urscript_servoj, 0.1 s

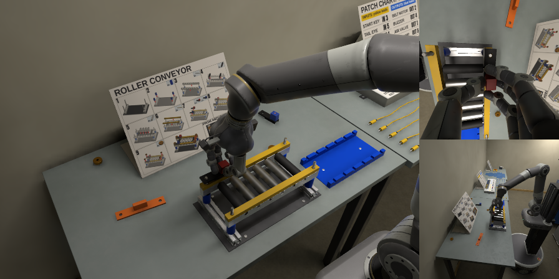R joints -5 4 15 117 -15 55 5, 507 166 958, 18 8 -98, 98 1 18, 16, tips 0 -18 176, 30 0 174, 0 22 179, -30 -1 174. Torso joints 630. Base. Camera -20 523 1635, 64 -38 -67, -52 -85 -1
servoj([-0.0936, 0.0688, 0.2625, 2.0491, -0.2638, 0.9638, 0.0885])
rq_move(228)
set_thumb([0.000, -0.018, 0.176])
set_index([0.030, 0.000, 0.174])
set_middle([0.000, 0.022, 0.179])
set_ring([-0.030, -0.001, 0.174])
set_torso([0.630])
set_base([0.000, 0.000, 0.0000])

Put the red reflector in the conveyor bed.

servoj([-0.0941, 0.0730, 0.2626, 2.0531, -0.2624, 0.9541, 0.0927])
rq_move(253)
set_thumb([0.000, -0.005, 0.171])
set_middle([0.000, -0.001, 0.171])
set_ring([-0.030, -0.001, 0.173])
set_base([0.000, 0.000, -0.0005])
